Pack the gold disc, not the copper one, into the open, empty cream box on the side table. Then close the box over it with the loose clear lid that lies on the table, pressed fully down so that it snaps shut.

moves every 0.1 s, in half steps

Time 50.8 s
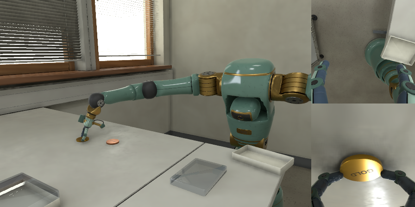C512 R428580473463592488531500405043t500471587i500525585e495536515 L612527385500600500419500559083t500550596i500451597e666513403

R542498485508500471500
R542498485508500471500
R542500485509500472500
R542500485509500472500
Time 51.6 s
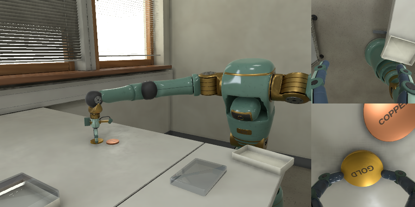C512 R443580468498600500531501405043t500472586i500526586e495535505 L612527385500600500419500559083t500550596i500451597e666513403

R504500501499500497500t500499501i500501500
R503498502t500498503i500503500
Rt500496506i500505501
R501498503
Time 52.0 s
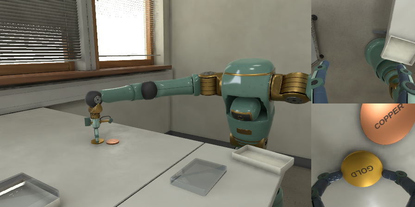C512 R444580467500600500531500405048t500469589i500527586e495535505 L612527385500600500419500559083t500550596i500451597e666513403

R501498503
Ri500501501
hold
Rt500500499
R502506504t500500494
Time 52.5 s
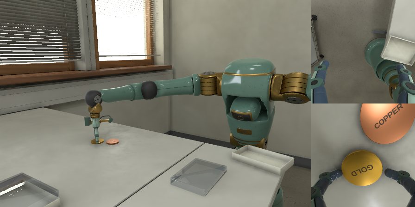C512 R444580467500600500531500405051t500469591i500530587e495535505 L612528385500600500419500559083t500550596i500451597e666513403

R505512503t500498496i500496497
R505514503t500497499
R503514502i500496498
Rt500503502i500494500
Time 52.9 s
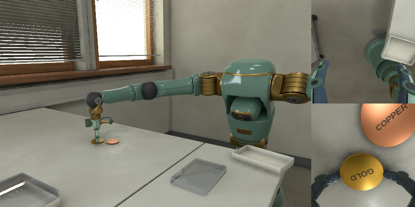C512 R444581467499600500531500405049t500468585i500528585e495536505 L613527385500600500419500559083t500550596i500451597e666513403

Rt500513500i500482495
Rt500522497i500473487
Rt500524495i500473485
Rt500523495i500473483
Rt500523492
R502504501
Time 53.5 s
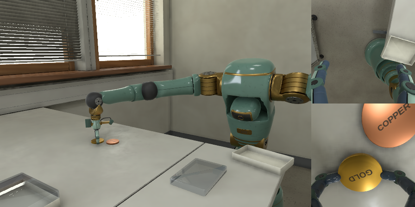C512 R444582468499600501531501405044t500469585i500524584e495536505 L612528385500600500419500559083t500550596i500451597e666513402

R503486502
R506464499
R515444496
R530436492e499472519
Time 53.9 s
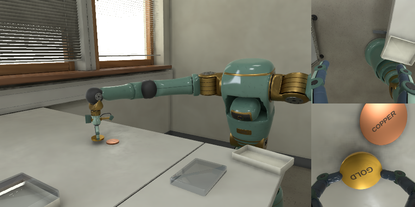C512 R445576467500600500531500405044t500471586i500525586e495534507 L612527385500600500419500559083t500550596i500451597e666513403

R556438482500496500500t500521490i500472480
R581446473500492500500
R596464469500492500500
R603480466500492500500
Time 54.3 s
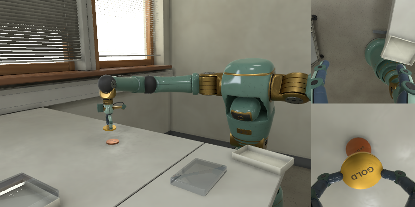C512 R461565462499600500535500406043t500471585i500525586e495530515 L612527385500600500419500559083t500550596i500451597e666513403

R607492464498490499500
R608498463498490499500
R608500463500492500500
R608500463500492500500e498498479
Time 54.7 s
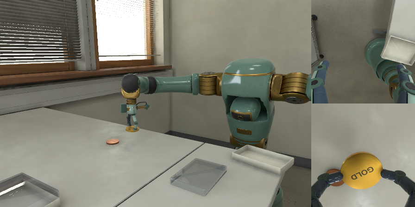C512 R484564454499600500541500409043t500471585i500525586e495531516 L612527385500600500419500559083t500550596i500451597e666513403

R607500464500490500500e497496469
R605500463500490500500
R605500463501490498500
R605500463499492497500
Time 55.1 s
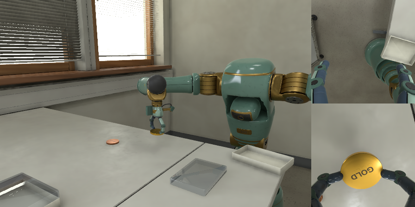C512 R507565446499600500548501412043t500471585i500525586e495531507 L612528385500600500419500559083t500550596i500451597e666513403

R607500464498492499500
R606500466500490500500
R604500465500490500500e517498415
R605500463500492500500e523496409
